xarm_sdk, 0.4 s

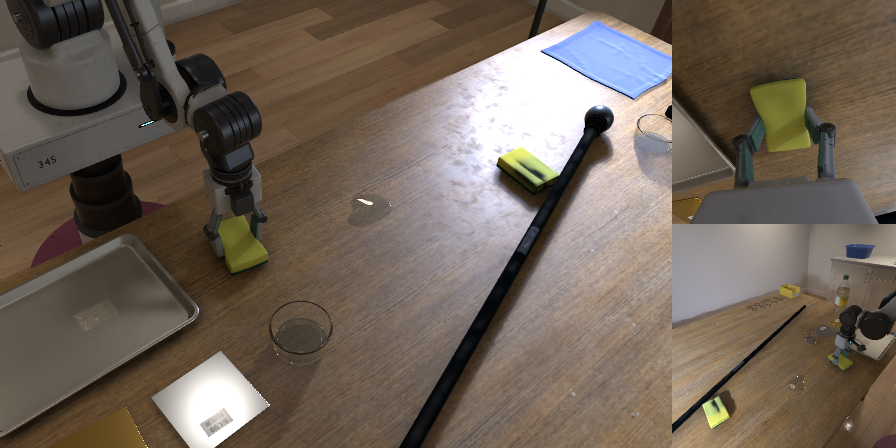R 540 46 22, 0 0 -100, 17 99 0, 55. Base. Camera 1187 -327 829, -51 47 -72, 64 77 6
arm.set_servo_cartesian([540.3, 46.3, 22.2, -180.0, 0.0, 170.4])
arm.set_gripper_position(373)
base.move(0.0, 0.0, 0.0)

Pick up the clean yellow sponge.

arm.set_servo_cartesian([551.3, 89.8, 73.7, -180.0, 0.0, 170.9])
arm.set_gripper_position(369)
base.move(0.0, -0.1, 0.0)
